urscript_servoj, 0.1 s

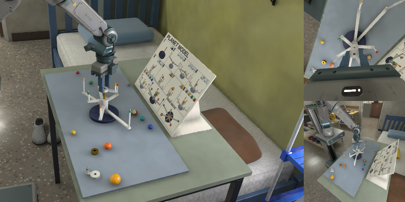R joints 26 41 34 104 -32 45 -108, 566 -9 146, 0 0 -100, 74 67 0, 29. Torso joints 582. Base. Camera 327 -1138 865, 31 77 -56, 95 -31 9
servoj([0.4583, 0.7191, 0.5932, 1.8205, -0.5503, 0.7774, -1.8772])
rq_move(189)
set_torso([0.582])
set_base([0.000, 0.000, 0.0000])

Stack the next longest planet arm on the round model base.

servoj([0.4530, 0.7282, 0.5864, 1.8209, -0.5572, 0.7679, -1.8718])
rq_move(255)
set_base([0.000, 0.000, 0.0004])
